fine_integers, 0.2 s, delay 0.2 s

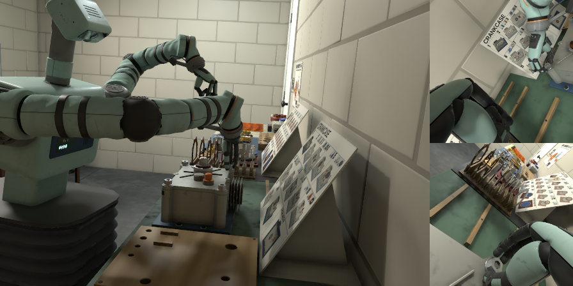R 496 192 977, 0 0 -100, 5 100 0, 22, tips 13 22 104, 18 57 105, 3 57 105. L 363 360 1144, 0 0 -100, -98 19 0, 0, tips 18 -37 67, 14 -40 105, 5 -37 62. Camera 741 -872 1241, -26 95 -18, 96 28 6
49584,19188,97693,-778,-31357,4,2206,1298,2207,10412,1757,5688,10484,311,5657,10536,36275,35959,114365,19929,-24264,23,0,1792,-3692,6742,1448,-3989,10452,491,-3678,6246

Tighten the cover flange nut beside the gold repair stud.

49571,19071,97659,-1464,-31324,19,1428,1298,2607,10512,1757,5388,10584,311,5157,10536,36286,35942,114365,19929,-24265,21,0,1788,-3695,6748,1419,-4043,10478,488,-3706,6216
